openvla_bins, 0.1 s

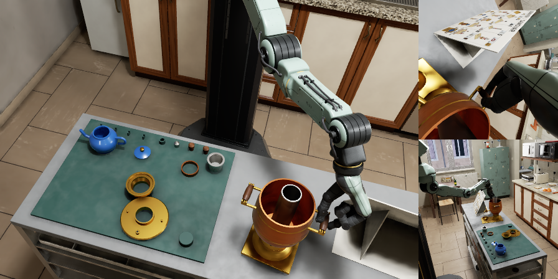R 298 206 970, -50 73 47, 84 54 7, 4, tips 20 40 148, 21 73 151, 9 54 76, -14 51 67. Base. Camera 1093, 4 -64 -77

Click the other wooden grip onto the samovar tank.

128 128 127 128 128 128 0 128 128 128 129 126 128 128 128 128 128 128 128 128 128 128
